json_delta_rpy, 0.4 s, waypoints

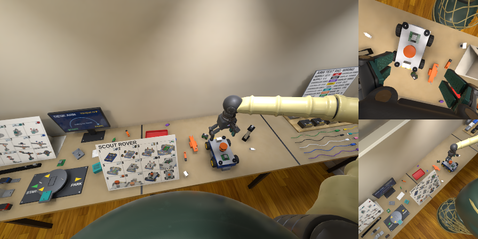R 565 -340 1008, 1 0 -100, 0 100 0, 112. Base. Camera 128 -15 1670, 66 -12 -74, -18 -98 0

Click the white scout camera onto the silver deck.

{"done": true}
